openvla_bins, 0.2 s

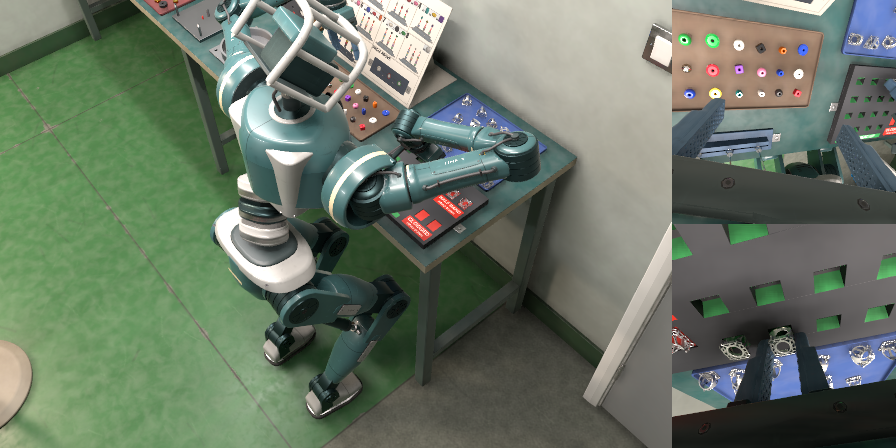R 250 -158 1768, 40 34 85, -62 -59 52, 22. L 29 -465 1830, 26 79 56, 47 40 -78, 110. Base. Camera 1343, -7 -62 -78

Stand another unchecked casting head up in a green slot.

128 129 130 128 128 128 87 128 128 128 128 128 128 255 128 128 128
